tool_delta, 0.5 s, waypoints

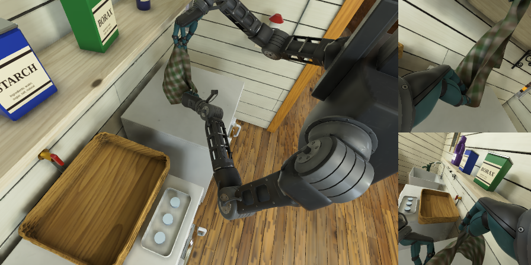R -16 448 756, -9 96 -25, -83 -21 -52, 0, tips 6 51 120, 21 47 124, 5 65 126, -12 50 121. L 30 684 734, 12 47 87, 99 0 -14, 0, tips 15 -36 126, 21 -50 126, 4 -51 126, -12 -47 122. Base. Camera 860, 8 80 59, 100 -9 0

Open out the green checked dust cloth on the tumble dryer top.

R500500500t512524487i498482490m500488495r500500500 L500500500500500500501t505461479i497524488m501512492r500500500 B500500500
